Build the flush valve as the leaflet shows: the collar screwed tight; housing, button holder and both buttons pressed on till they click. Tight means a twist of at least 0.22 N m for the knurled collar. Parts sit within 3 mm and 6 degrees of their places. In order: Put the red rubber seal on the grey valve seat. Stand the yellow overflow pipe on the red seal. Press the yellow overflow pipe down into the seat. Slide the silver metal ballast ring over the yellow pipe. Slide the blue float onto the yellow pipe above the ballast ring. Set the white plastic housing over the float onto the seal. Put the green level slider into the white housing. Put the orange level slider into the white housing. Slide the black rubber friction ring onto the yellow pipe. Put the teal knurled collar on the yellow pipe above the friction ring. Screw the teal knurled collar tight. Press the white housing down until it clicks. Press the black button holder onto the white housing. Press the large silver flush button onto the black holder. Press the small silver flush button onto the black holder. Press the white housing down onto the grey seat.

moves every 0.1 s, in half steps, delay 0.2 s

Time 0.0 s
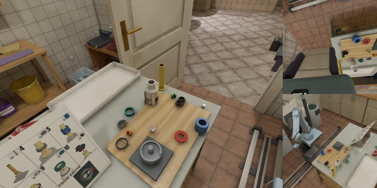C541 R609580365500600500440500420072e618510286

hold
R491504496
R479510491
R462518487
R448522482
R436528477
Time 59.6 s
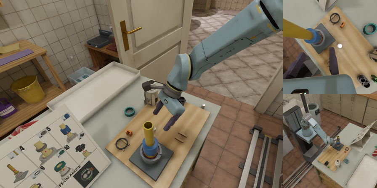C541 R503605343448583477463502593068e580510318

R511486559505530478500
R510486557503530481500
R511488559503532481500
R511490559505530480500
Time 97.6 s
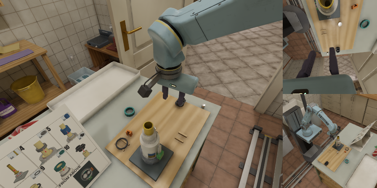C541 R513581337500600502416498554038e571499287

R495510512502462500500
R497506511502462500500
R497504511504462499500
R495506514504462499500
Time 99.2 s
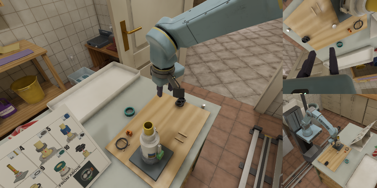C541 R509588349495600506420499439038e571504300

R492510508502462500500
R487514505501464504500
R482516502500462506500
R484518500500462508500
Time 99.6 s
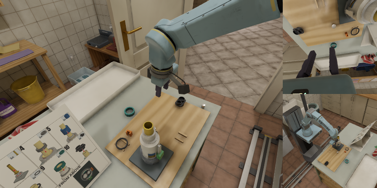C541 R507590350493600505441500419038e571505304

R481520499500464508500
R481520499500464508500e506514532
R477518498498462509500
R477518500498462509500
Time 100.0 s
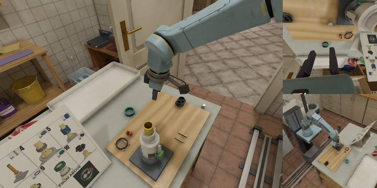C541 R503594350486599502467497406038e572508308

R477520498500462508500
R477520498500464508500
R476520496498464509500
R478522495498464509500
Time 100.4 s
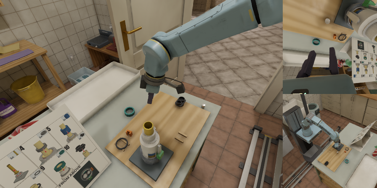C541 R498597350481598497492495400038e572512315

R479520497500462508500
R479520497500462508500
R478520495498462509500
R479520497498462509500
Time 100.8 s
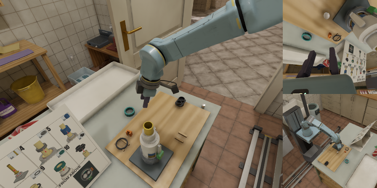C541 R493602349476597489524495403038e571517322

R479520497500464508500
R478520495500464508500
R482522494498464509500
R483524496498464509500
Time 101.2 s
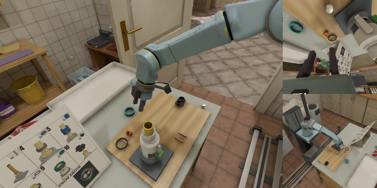C541 R488607348474595481551497414038e570524328

R481528497498464509500
R477542491498466507500
R479556489495468505500
R479568489493470506500
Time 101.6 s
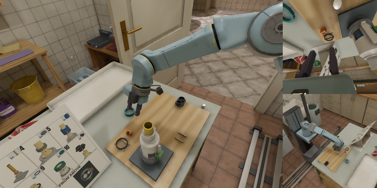C541 R484611347475593474571499429038e568533334

R481572490493472506500
R483566492495478503500
R486552495497482503500
R489540497497486503500
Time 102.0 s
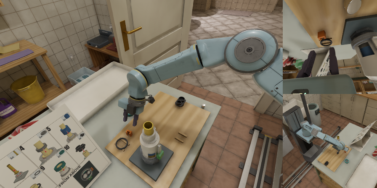C541 R479627345479591463586500450038e562547339

R491528496497490503500
hold
R498504500
R500500500
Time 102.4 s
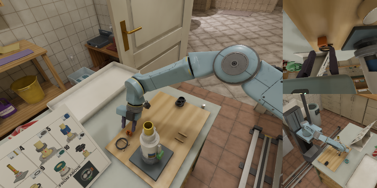C541 R477635344481589459591500458038e558557340

hold
hold
hold
R500506500
R500512500
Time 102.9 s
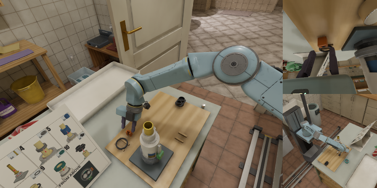C541 R477635344481589459591501458038e557557340

R500518500500500498500
R500522500
R498522500
R496518501
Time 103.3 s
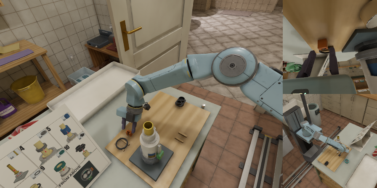C541 R477638344481589459591500458038e557559340

R494514500
R494508500
hold
hold
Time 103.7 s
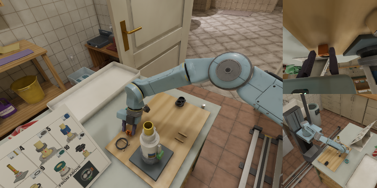C541 R476642344481589459591500458038e556562340

R500500500
hold
R500500500500500500462
hold
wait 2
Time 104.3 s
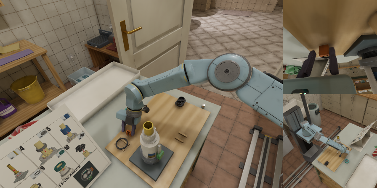C541 R476642344481589459591500458036e555563340

hold
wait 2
R498500500
R497500503
hold
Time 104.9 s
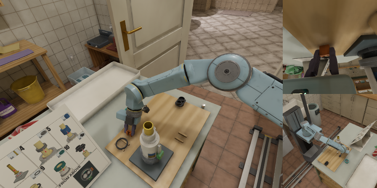C541 R476642344481589459591500458024e555563340

hold
hold
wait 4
R502486500
R502470500
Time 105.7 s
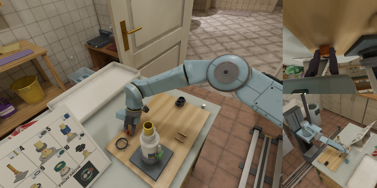C541 R475642344481589459591500458024e555563340

R500452500
R500444500
R511436495500502500500
R525432494500506500500
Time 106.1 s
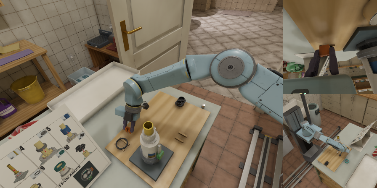C541 R476635344481589459591500458024e556559339

R541436492500508500500
R553444491498510499500
R555446488498512499500
R554446486500512500500
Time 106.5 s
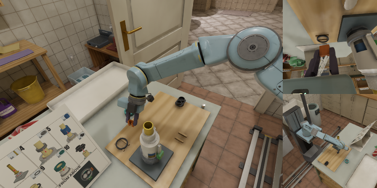C541 R482621343479589460589500454024e563546339

R558446485500510500500
R560448485500510498500
R558450483500512498500
R554454478500512500500
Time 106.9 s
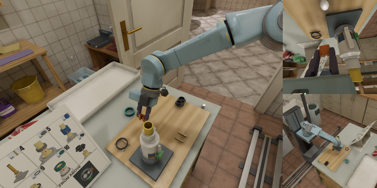C541 R495609340476589462584500446024e576531337

R542476469
R527500460500502498500
R516514457
R511518460
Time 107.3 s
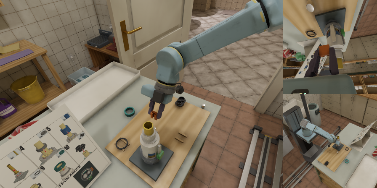C541 R505602335474589464581500441024e587518332

R501520473
R494518483
R494510493
R497504497
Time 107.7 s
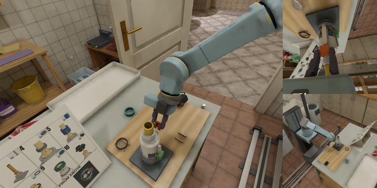C541 R507606326474590464580499441024e587516330

hold
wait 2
R500502500499500502500
R498504500499502504500
R498506499
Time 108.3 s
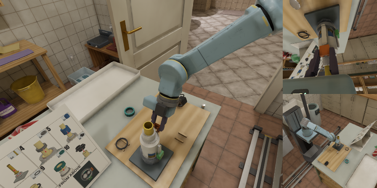C541 R506607326474590464580499441024e586517330

R500506498
R500506500
R500504500
R500506500
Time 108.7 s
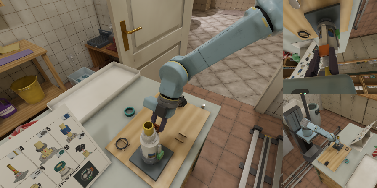C541 R506608325472589464580500440024e587517331

R500506500
R502508500
R502510500
R500512500
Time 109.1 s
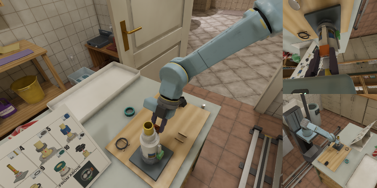C541 R506609326472589464580500440024e586518332

R500512502
R500510500
R500510500
R498510500
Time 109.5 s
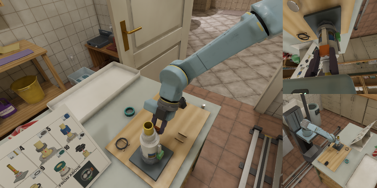C541 R506611325472589464580500440024e586519333

R500512498
R500512498
R500512500
R500512502
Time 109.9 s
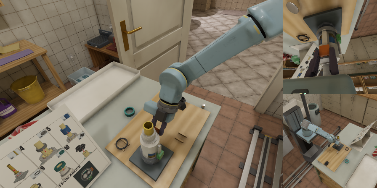C541 R506614325472589464580500440024e585520333

R500512502
R500510500
R500510500
R500510500
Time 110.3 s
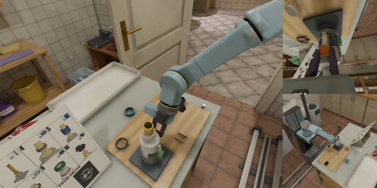C541 R506616326472589464580500440024e584522334

R500512502
R499512502
R498510500
R500510500
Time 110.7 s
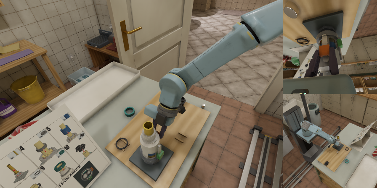C541 R506619326472589464580500440024e584523335

R500510500
R500510500
R500510500
R500512500
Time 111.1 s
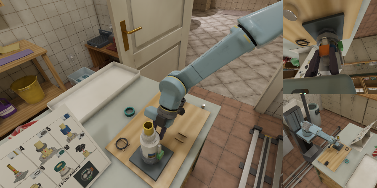C541 R505621326472589464580500440024e583525336

R500512500
R500512500
R500510500
R500510500
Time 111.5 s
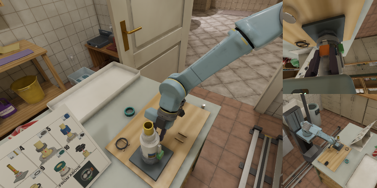C541 R505623326472589464580500440024e582526337

R500512500
R500510500
hold
hold
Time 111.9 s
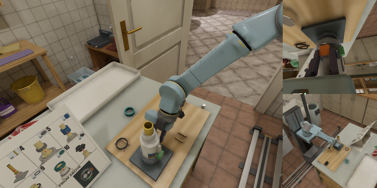C541 R505626326472589464580500440024e581527338

hold
R500500500498500500540
R500500500498500500540
R500500502500500500540
R500500500500500500530
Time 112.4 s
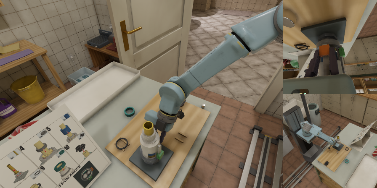C541 R505626326472589463580500440026e581528338

hold
hold
hold
hold
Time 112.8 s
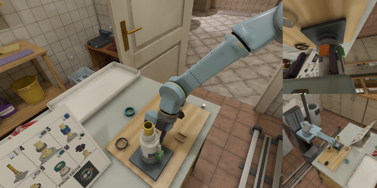C541 R506626326472589463580500440066e581528338

R501500498
R504498499
R507494504
R510490514
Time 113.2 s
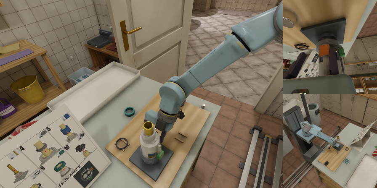C541 R506626325472589463580500440067e581528338

R514484521
R518478529
R515480525
R507490513
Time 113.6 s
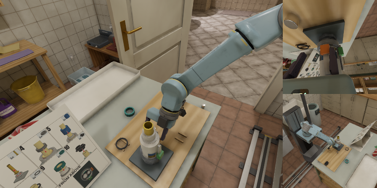C541 R508624328472589463580500440067e584527338

hold
hold
R484498518
R470494535
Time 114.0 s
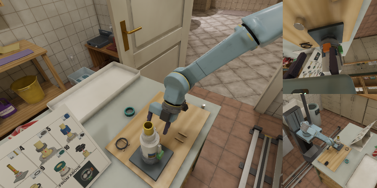C541 R510622331472589463580500440067e587526339

R458496539
R451496541
R448500538
R446502530
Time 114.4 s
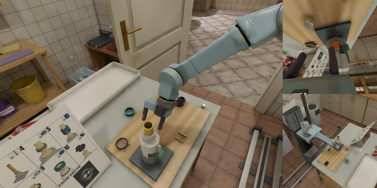C541 R504621337472589463580500440067e584529340

R448506513502500500500
R448510499504500499500
R449518484
R448524474504500499500
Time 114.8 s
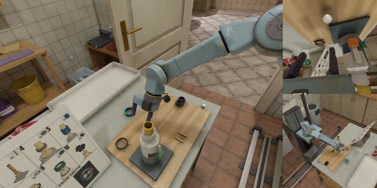C541 R494621344472589463580500440067e575537341

R448524468503500497500
R451522463
R460528465502500500500
R467534467
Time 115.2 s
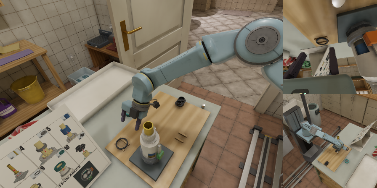C541 R481626338474590465580500440067e564542337

R478532471
R485530475
R489526482
R491518488
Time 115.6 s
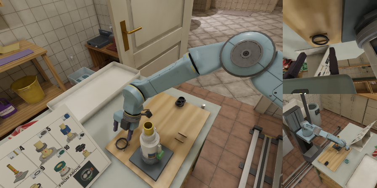C541 R474632331475590466580500440067e556546334

R497508495
R500502498
hold
hold
